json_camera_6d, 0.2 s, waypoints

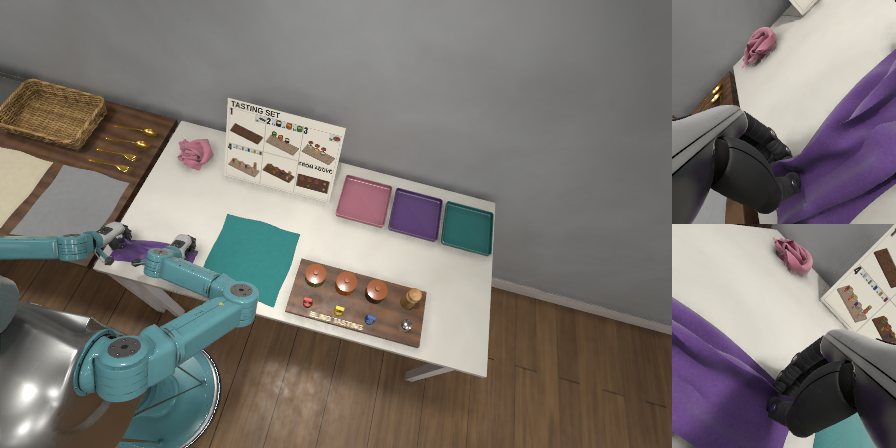R -511 103 1266, -9 44 89, 23 -86 45, 3, tips 17 41 121, 21 56 123, 4 63 124. L -722 65 1263, -10 44 89, -23 86 -45, 3, tips 16 -42 121, 21 -58 123, 4 -62 123. Base. Camera 2051, 10 -45 -89
{"right": {"position": [-0.511, 0.103, 1.266], "rotation": [-0.970, -0.243, 0.021, 0.226, -0.863, 0.453], "gripper": 0.003, "thumb": [0.017, 0.041, 0.121], "index": [0.021, 0.056, 0.123], "middle": [0.004, 0.063, 0.124]}, "left": {"position": [-0.722, 0.065, 1.263], "rotation": [0.969, 0.245, -0.018, -0.226, 0.864, -0.450], "gripper": 0.003, "thumb": [0.016, -0.042, 0.121], "index": [0.021, -0.058, 0.123], "middle": [0.004, -0.062, 0.123]}, "base": [0.000, 0.000, 0.000]}

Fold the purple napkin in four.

{"right": {"position": [-0.512, 0.105, 1.266], "rotation": [-0.970, -0.243, 0.021, 0.226, -0.863, 0.452], "gripper": 0.000, "thumb": [0.018, 0.053, 0.117], "index": [0.021, 0.048, 0.120], "middle": [0.004, 0.058, 0.122]}, "left": {"position": [-0.722, 0.065, 1.264], "rotation": [0.969, 0.245, -0.017, -0.225, 0.863, -0.452], "gripper": 0.000, "thumb": [0.017, -0.052, 0.117], "index": [0.020, -0.051, 0.121], "middle": [0.004, -0.057, 0.123]}, "base": [0.000, 0.000, 0.000]}
